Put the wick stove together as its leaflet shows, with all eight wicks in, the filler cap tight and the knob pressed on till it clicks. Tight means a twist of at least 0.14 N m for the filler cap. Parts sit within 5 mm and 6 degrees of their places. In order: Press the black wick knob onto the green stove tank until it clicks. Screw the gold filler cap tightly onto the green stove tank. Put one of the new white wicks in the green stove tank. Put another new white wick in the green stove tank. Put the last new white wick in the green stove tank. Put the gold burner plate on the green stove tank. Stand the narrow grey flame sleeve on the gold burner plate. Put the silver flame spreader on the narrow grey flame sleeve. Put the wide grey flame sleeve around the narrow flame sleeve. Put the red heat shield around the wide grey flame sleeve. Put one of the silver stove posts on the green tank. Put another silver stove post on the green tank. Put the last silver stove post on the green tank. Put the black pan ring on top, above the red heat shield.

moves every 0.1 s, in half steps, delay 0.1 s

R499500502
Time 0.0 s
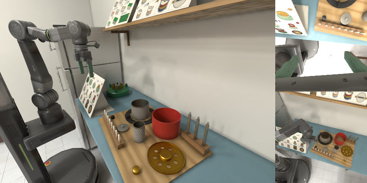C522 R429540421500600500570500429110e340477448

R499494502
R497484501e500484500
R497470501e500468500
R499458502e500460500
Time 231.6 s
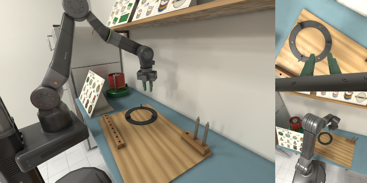C522 R520572428507598516590500456029e439461409

R570502418498512499500
R570502418501510498500
R570500418501508498500
R570500418
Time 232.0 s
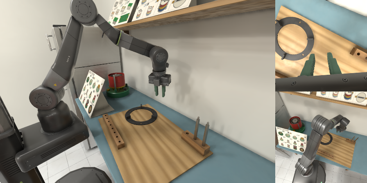C522 R536572409509598516586501449029e451468402

R570502418498502499500
R570502418
R570502418
R568502417
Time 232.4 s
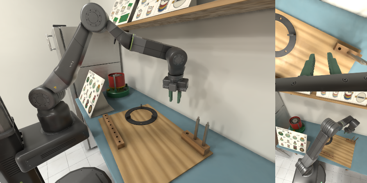C522 R552573391508599515586500449029e463477395

R568504417
R563506426
R553508435
R539510452
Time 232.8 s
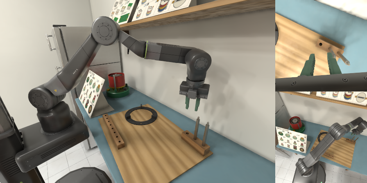C522 R565575376508599515586501449029e472487388

R523512470
R509508486
R501502496
R498498499
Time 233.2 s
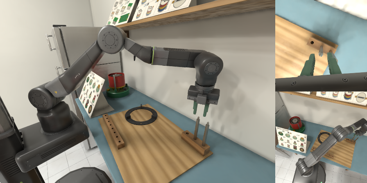C522 R570577370509599515586500448029e478495385

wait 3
R497496501
R494496504
hold
hold
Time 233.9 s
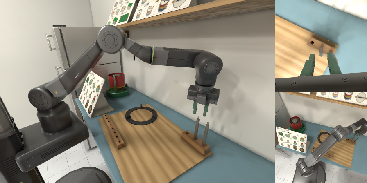C522 R570577371509599515586500448029e477494385

hold
R498510499
R496522499
R496530501
R496532501
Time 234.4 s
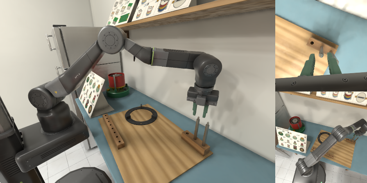C522 R570580371509599515586500448029e478496385

R497532501
R498532499
R498528499
R496520499
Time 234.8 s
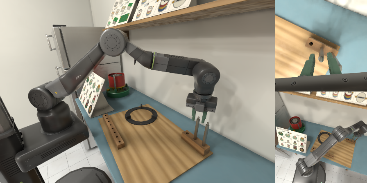C522 R570587371509599515586500449029e479498385

R496508501
hold
hold
hold
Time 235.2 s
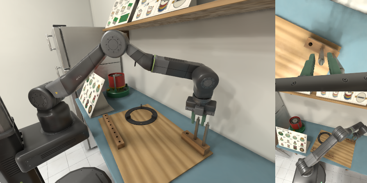C522 R570590371509599515586500448029e480499384

R498498499501500498479
hold
hold
hold
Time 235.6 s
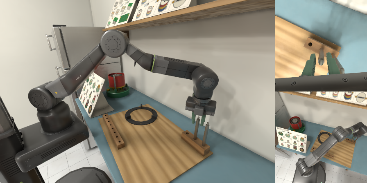C522 R570590371509598515586500448014e480498384

hold
hold
R497486501
R497470501
R496454499
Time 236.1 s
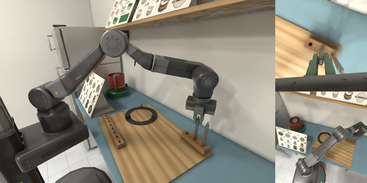C522 R570587371510598515586500448013e479497385

R496444499
R494448506
R487460521
R473474544
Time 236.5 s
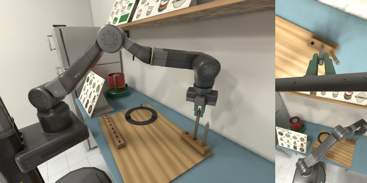C522 R569577373510598515586500448013e476492386

R461482567
R451486585
R446490592499502502500
R444492593
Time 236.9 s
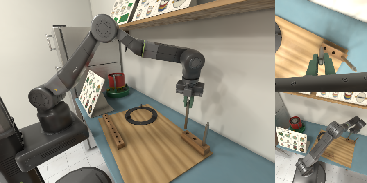C522 R559575390510598515585499448013e468482394

R444494593502502501500
R444494593502502501500
R446494594500504500500
R445494596500504500500
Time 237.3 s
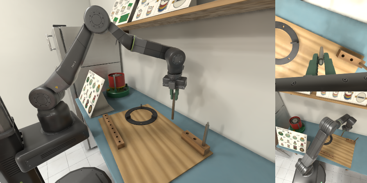C522 R547574411510598515584500446013e459474404

R443494595500504500500
R444494593500504500500
R444494593500504500500
R444492593502504501500
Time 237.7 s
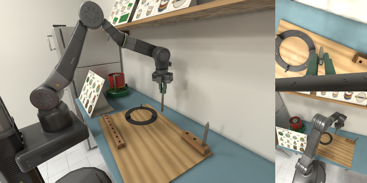C522 R536573432510598514582499443013e450469413

R444492593502504501500
R446492594500504500500
R444494593500504500500
R443492595500504500500
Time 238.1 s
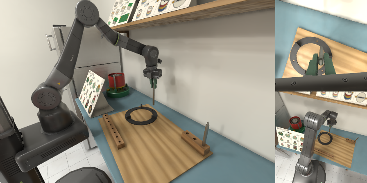C522 R524572452511598514580500440013e442466421

R444490593500506500500
R446492594502506501500
R448492594502504501500
R448492594500504500500
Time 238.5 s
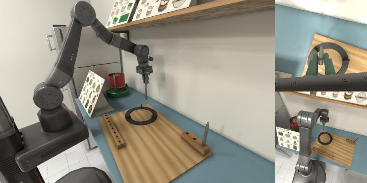C522 R512570473511598513578500437013e435465429

R448492594500504500500
R448492594502504501500
R448492592502506501500
R449492595
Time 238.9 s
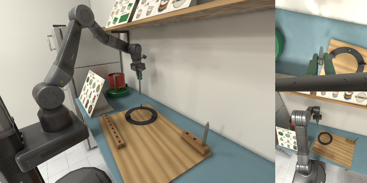C522 R501569494512599513575500434013e429466438

R449492595500504500500
R449492595500506500500
R451490596
R452488594502504501500
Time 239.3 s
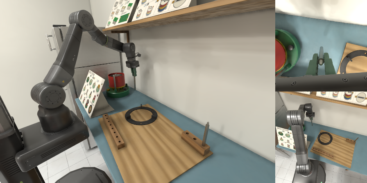C522 R490568516512599512573499432013e425471448

R452488594502504501500
R453490596502504501500
R453490596500504500500
R454490594
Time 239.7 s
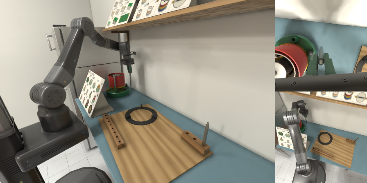C522 R480566537512599512571500429013e421478459

R454492594503502499500
R456496587503504499500
R463498574
R473502556
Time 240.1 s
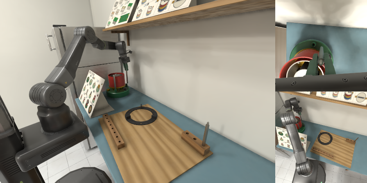C522 R470565557513598511569499428013e417488471

R482508534
R491508516
hold
hold
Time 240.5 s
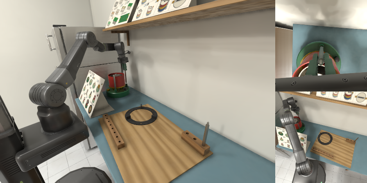C522 R468567562513598512569500428013e416492475

hold
hold
R501498496
R504498495
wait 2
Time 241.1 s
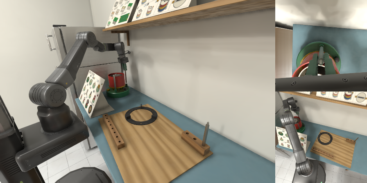C522 R468567562513598512569500428013e416492475

R499496496
hold
hold
R501502496
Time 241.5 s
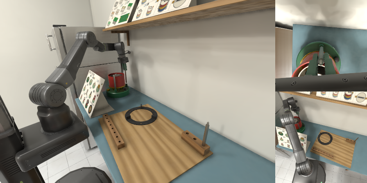C522 R468567562513598512569500428013e416492475

R501506496
R499510496
R499510497
R499508497
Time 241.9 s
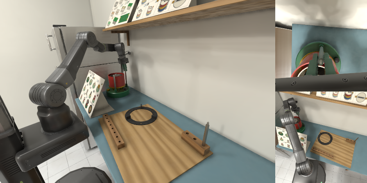C522 R468569561513598512569500428013e417492475

R499508497
R499508496
R501510496
R501508496
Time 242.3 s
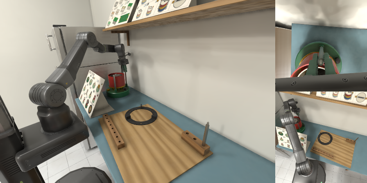C522 R468571562513598512569500428013e417493475

R501508496
R501510496
R501510496
R501508496
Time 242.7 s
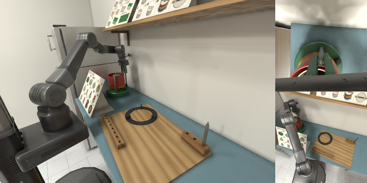C522 R468574562512598512569500428013e417494476

R499508496
R499510496
R501510498
R501508498
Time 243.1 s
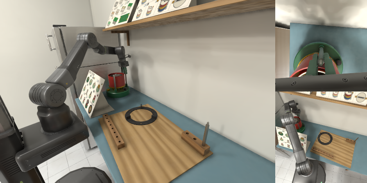C522 R468576562513598512569500428013e417494476

R501506496
R499502496
hold
hold
